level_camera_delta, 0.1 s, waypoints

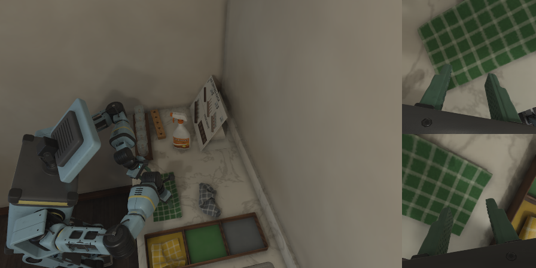R -158 1289 795, 26 97 2, 76 -18 -63, 44. L -271 1300 960, 46 89 6, -39 26 -88, 44. Base. Camera 1396, 1 71 70, 100 -1 0

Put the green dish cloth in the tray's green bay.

R505507522500514507500 L506506489495487500500 B501500500
